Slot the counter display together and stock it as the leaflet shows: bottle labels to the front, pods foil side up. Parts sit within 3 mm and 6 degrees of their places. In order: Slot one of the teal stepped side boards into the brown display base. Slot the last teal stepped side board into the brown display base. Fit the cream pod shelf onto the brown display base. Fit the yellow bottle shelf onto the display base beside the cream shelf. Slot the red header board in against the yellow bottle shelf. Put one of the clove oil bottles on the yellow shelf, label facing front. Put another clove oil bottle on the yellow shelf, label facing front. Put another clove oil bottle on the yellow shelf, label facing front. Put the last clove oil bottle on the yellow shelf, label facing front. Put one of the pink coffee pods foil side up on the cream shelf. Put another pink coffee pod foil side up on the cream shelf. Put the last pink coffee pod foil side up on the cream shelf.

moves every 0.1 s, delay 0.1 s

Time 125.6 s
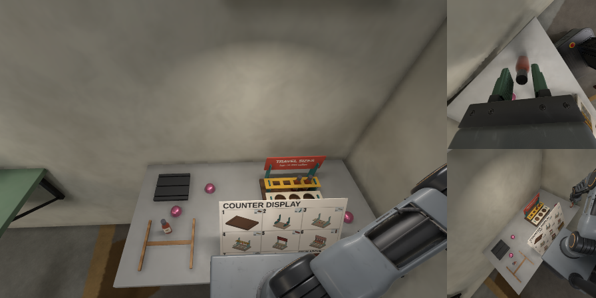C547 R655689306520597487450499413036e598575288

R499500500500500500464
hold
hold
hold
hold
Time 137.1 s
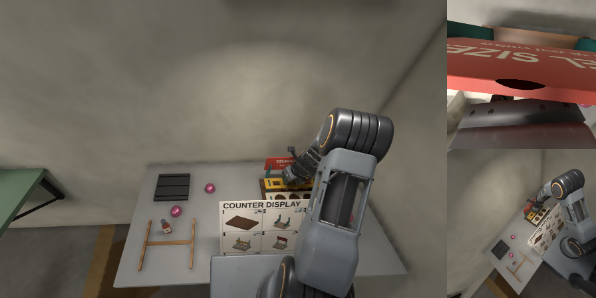C547 R571685370491597523595502531032e559566315

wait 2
R500488500
R499475500
R496461499500500501500
R491454497500499501500
R481453494
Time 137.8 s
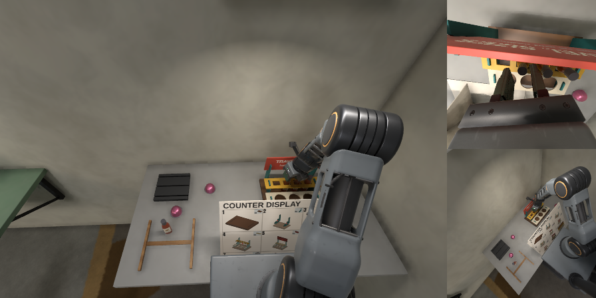C547 R570675370491597523595502531032e557560310

R470457490499499501500
R460466486497499500500
R454475483497499499500
R451484481498499499500
R449489481498499499504
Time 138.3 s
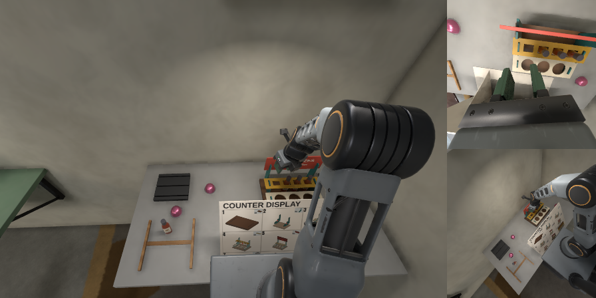C547 R556655365491597520595502532032e546548294

R448494481498499499500
R446497481498498499500
R446500480
R447503480499499500500
R447505480500499500500
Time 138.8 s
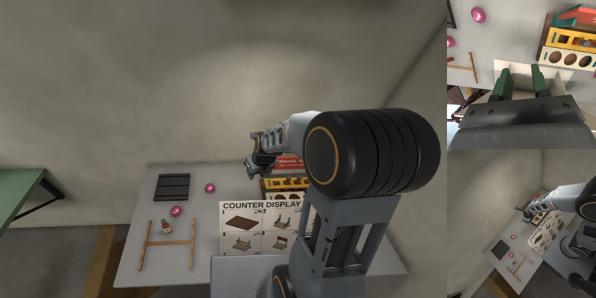C547 R525651353494598517594500534036e536544284

R447506481500498500500
R447507481500498500500
R447508481500498500500
R447509481500498500500
R447509480501498501500
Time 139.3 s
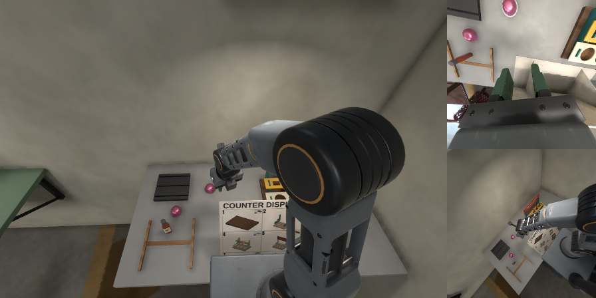C547 R500654344495598518593498536036e527544283

R447510480501498501500
R447511481501498501500
R447512481501498502500
R448513481501497502500
R449516481501497502500
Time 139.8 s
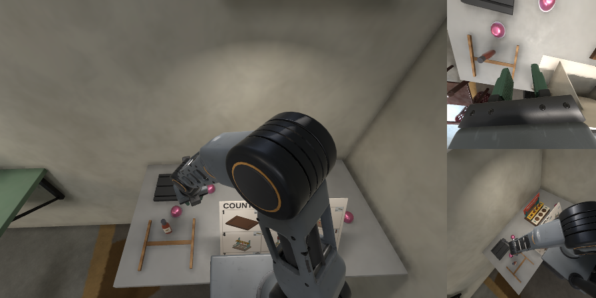C547 R469659333494598520592497540036e513548284

R449519481501498502500
R453525482500498502500
R460530485500498502500
R476532491500498502500
R491529497
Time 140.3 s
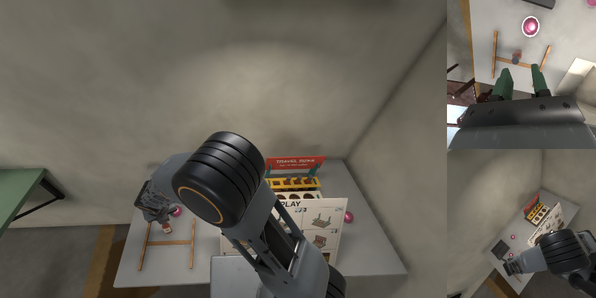C547 R446669325492597522590498543036e496558286

R499518500
R500506500
hold
hold
hold
R500512502500501500500
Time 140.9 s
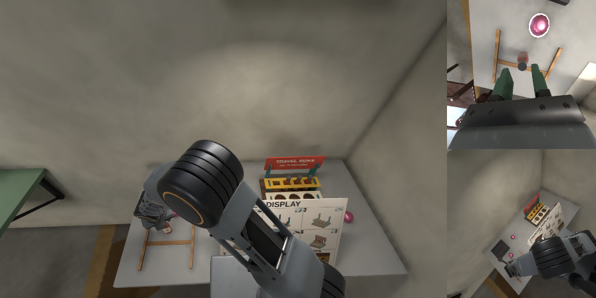C547 R441678323490597522590500544036e491563287

R500523503
R500526502500501500500
R501522501
R501512500
R500504500
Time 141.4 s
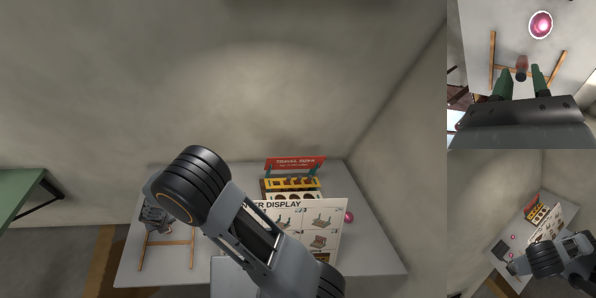C547 R441688324490597522590500543036e486569291

hold
R500500500500500500464
hold
hold
hold
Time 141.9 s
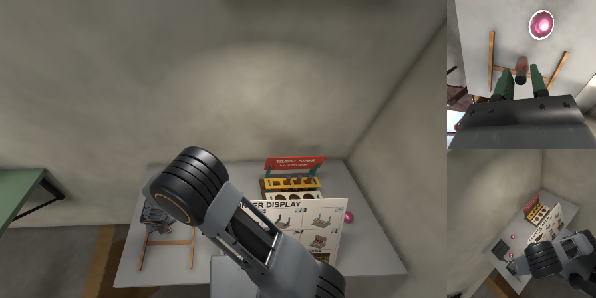C547 R441689324490597522590500543028e486570291

hold
hold
hold
hold
R501489500
R502476501
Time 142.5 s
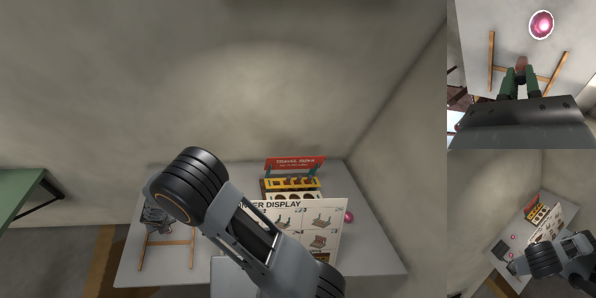C547 R441689324490597522590499543018e486570291

R508464503500501499500
R517459506
R527460511500502499500
R535466515500503499500
R541472517499503499500
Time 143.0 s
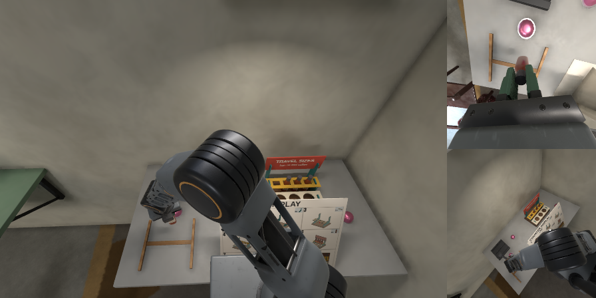C547 R451669328491597522591499541018e497557287

R545477518499503499500
R547482519499503499500
R548485519499504499500
R549488519499504499500
R550490520499503499500
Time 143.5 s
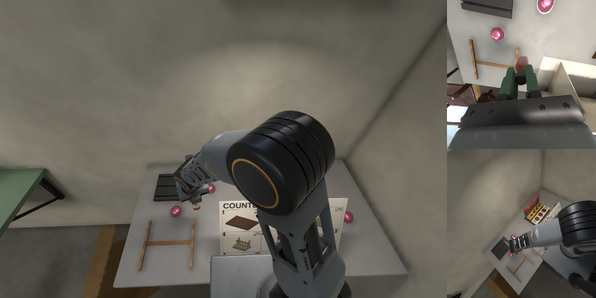C547 R473659336493598520593499536018e515548285

R550491521499503500500
R550493521500503500500
R550494520500504500500
R550495520500504499500
R551495521500503499500
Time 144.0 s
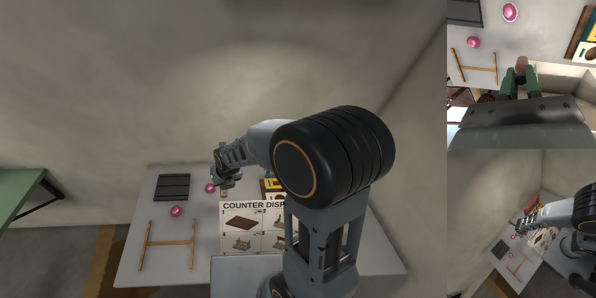C547 R502654348494598519596501529018e527545285

R551496520501503500500
R551497520501504500500
R550498521501504500500
R550500521501503500500
R551501521501503500500
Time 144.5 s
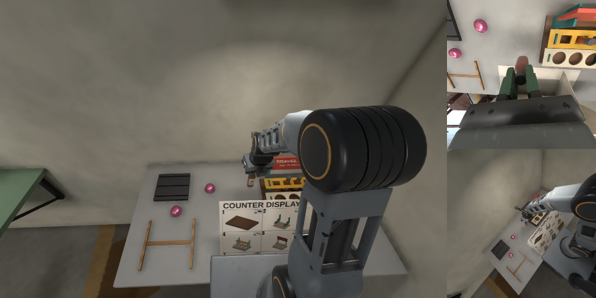C547 R529653358494598520597502524018e536545287

R551503521501503499500
R550507520502503499500
R546515518502503499500
R540522516502503499500
R523527510
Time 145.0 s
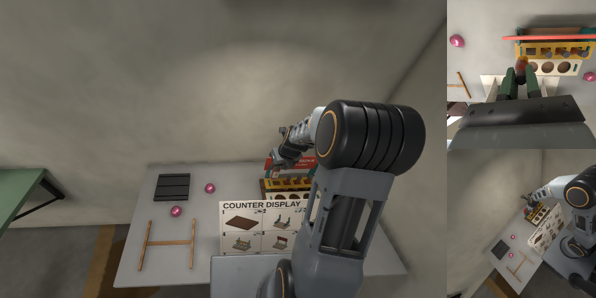C547 R555657368495597523598501519018e545549296

R508526503
R501516501
hold
R500501500
hold
hold
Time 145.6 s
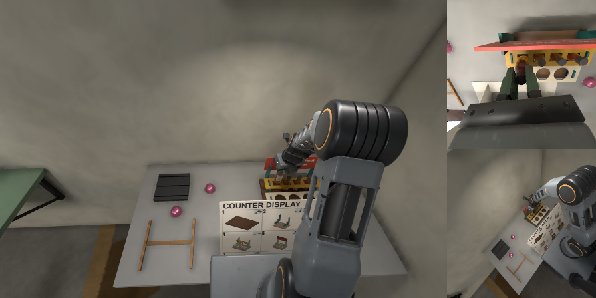C547 R559666370495597523598500518018e549554304

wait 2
R500501500499499499500
R501503500
R501505500500499500500
R500505500
R500505500
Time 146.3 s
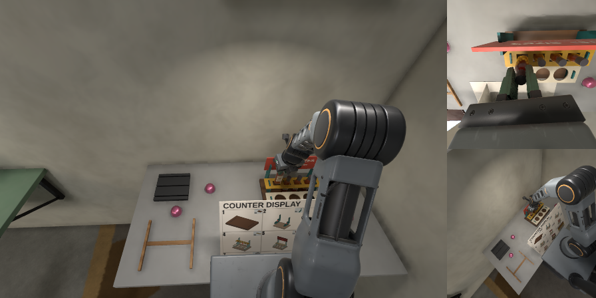C547 R559667370496597523598500519018e549555305

R500505500
R500503500
R500501500
R500500500
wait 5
R500498500
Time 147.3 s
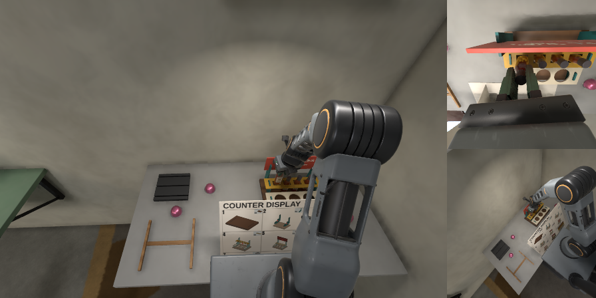C547 R559669370496597523598500519018e550556306

R500497500
hold
hold
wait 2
R500501500
R500502500
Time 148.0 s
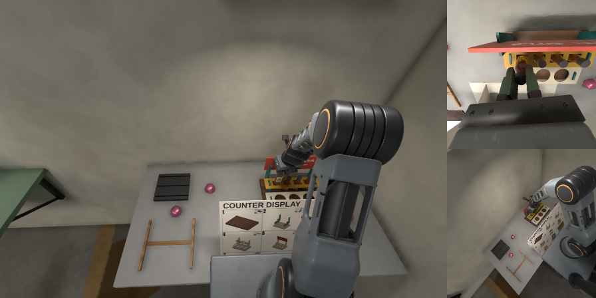C547 R559668370496597523598500519018e550555305

hold
R500501500
R500502500
R500502500
R500500500
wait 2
